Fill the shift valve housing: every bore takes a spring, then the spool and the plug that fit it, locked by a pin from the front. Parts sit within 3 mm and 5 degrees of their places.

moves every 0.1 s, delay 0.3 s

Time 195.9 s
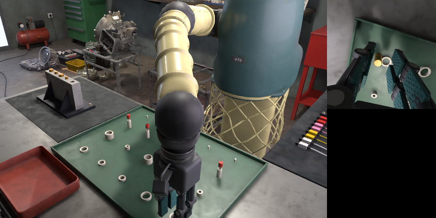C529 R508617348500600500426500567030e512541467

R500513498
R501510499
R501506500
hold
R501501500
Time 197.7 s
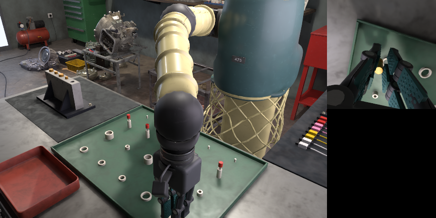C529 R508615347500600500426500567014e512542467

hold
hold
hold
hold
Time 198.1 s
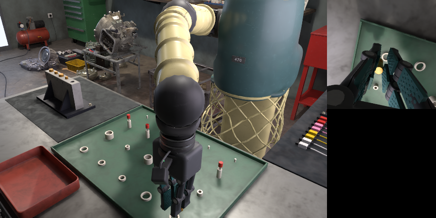C529 R508609347500600500426500567014e513539467

hold
R501499501
hold
R501499500
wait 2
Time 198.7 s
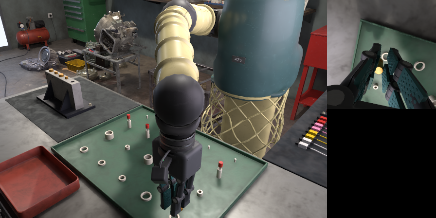C529 R508609347500600500426500567014e513539467

R497499504
R493499509e489484509
R487499519e477474515
R482499527
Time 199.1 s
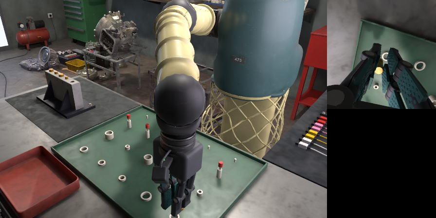C529 R508609347500600500426500567014e513539467

R477496535
R472494541
R469492544
R468492544e464470536
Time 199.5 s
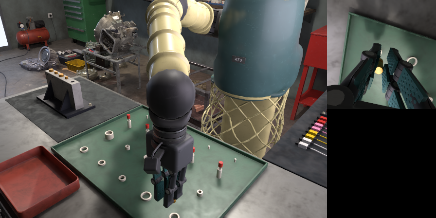C529 R503609355500600500426500567014e503529473

R467491543e468472536
R468490542e470476536
R467488543e471478538
R467487545
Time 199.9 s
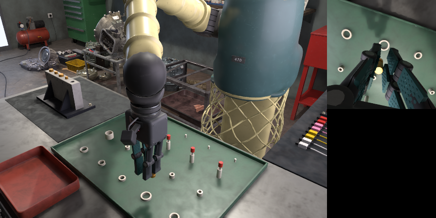C529 R491607373500600499426501567014e486515489

R468487545
R468488545
R467490545e477485541
R466491545e480485541
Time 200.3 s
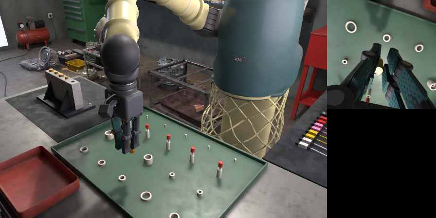C529 R477602392500600499426501567014e473504506

R468489544
R468488544
R468489544
R467489545e484493544
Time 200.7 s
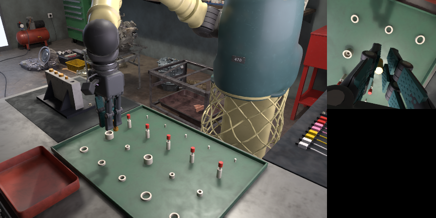C529 R462598411500600499426501567014e462498524

R467489544e487493543
R468487543
R468488543
R467489544
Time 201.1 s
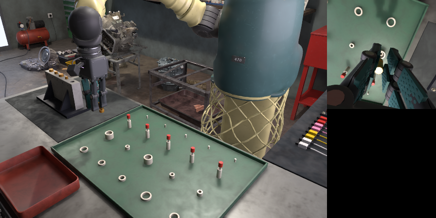C529 R448593431501600499426501567014e453494544

R467492544e490501543
R468494543e492502541
R469495544e492504542
R471496545
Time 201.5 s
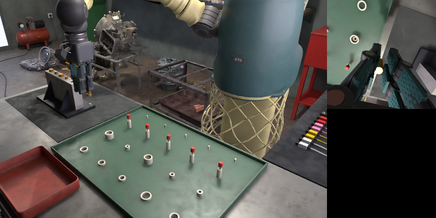C529 R434589450501600499426501567014e447494564

R473497543
R475499538
R479500530
R484501524
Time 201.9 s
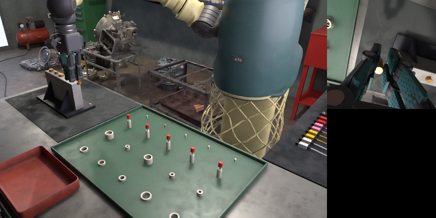C529 R421587469501600499426501567014e443496583

R489503516
R493503509
R497502503
R499500501
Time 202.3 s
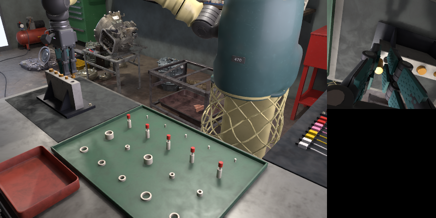C529 R412587484501600500426501567014e441501597

hold
R501499500
hold
hold
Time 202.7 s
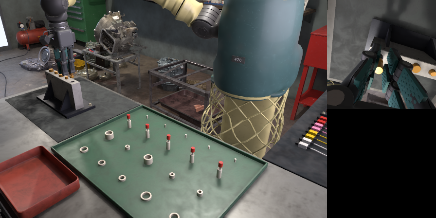C529 R410588486501600500426500567014e440502599

R501499498
R502499498
hold
hold
R500499501
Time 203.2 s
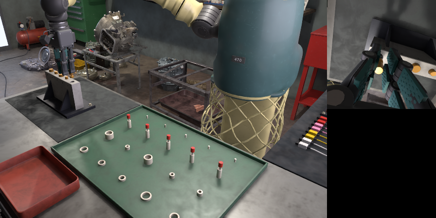C529 R410588486500600500426500567014e440502599

hold
R500501500
R500504500e501498498
R500506500
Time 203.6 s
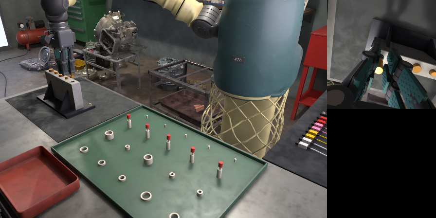C529 R410588486500600500426500567014e440502599

R501506500
R501507500
R501507500
R501509500
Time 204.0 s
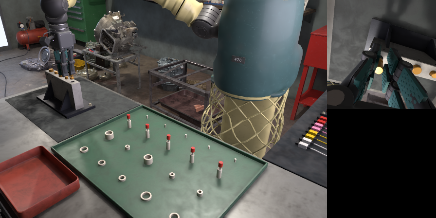C529 R410590486501600500426500567014e440502598

R501512500
R501513500
R500509499
hold
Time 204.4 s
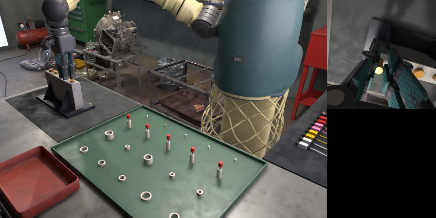C529 R410593486500600500426500567014e440503598

R501500499
hold
hold
R501500500500500501516
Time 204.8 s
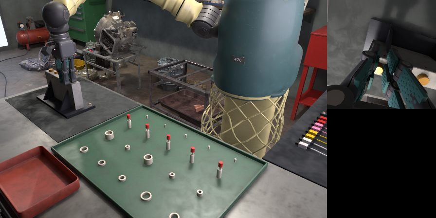C529 R410598486501600500426500567014e439504597

hold
hold
hold
R500498500
R500493500
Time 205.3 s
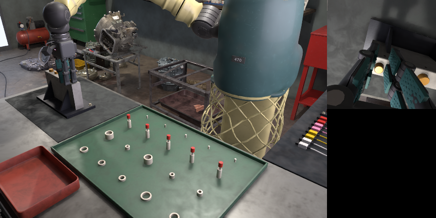C529 R410598486500600500426500567029e439504597

R502488499
R508486496
R515488492
R524493487
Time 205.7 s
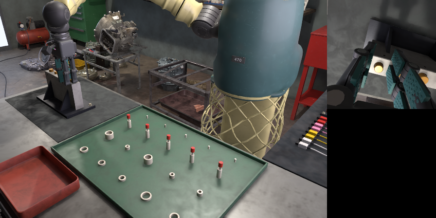C529 R409597486500600500426500567030e439504597

R531497482e505489485
R537500478e507486480
R542502475e507487476
R542507474e506490474
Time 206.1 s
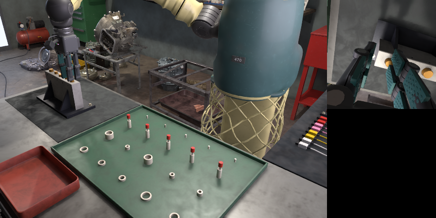C529 R416592482500600500426500567030e441501595

R542513474e506492471
R541520475e506495468
R540522474e506496466
R538524477e505498467
